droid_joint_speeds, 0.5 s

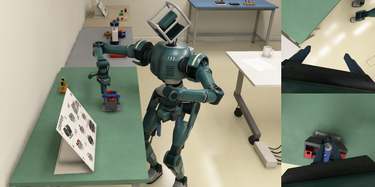R joints 89 72 -90 124 -90 90 74, 366 -292 104, 0 0 -100, -38 -92 0, 24. L joints 83 44 -65 73 -101 107 -80, 550 325 173, 0 0 -100, -96 28 0, 110. Torso joints 359. Base. Camera 1655 977 1046, -71 -53 -46, -60 80 1

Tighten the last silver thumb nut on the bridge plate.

[0.00, 0.01, -0.01, 0.00, -0.01, -0.01, 2.01, 0.91, 0.07, 0.02, -0.13, 0.00, 0.08, -0.06, 0.01, 0.00, 0.002, 0.000, 0.000, 0.000]
